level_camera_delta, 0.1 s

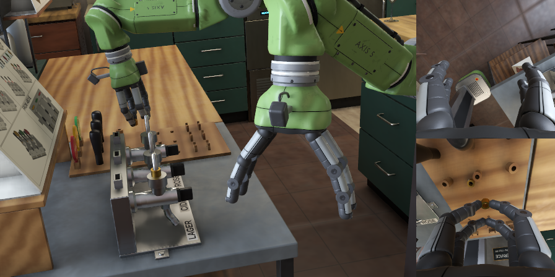R -201 416 1183, 18 98 2, 0 -2 100, 11, tips 18 -13 146, 18 14 146, -18 6 143, -18 -6 143. L 83 333 589, -8 98 -18, -92 0 39, 126, tips 18 74 147, 18 -74 147, -18 -74 147, -18 74 147. Base. Camera 501, -3 38 92, 100 7 0

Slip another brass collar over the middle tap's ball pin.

R506475465503540503489t500511496i500485494m500495497r500505497 L500500500500500500500 B500500500
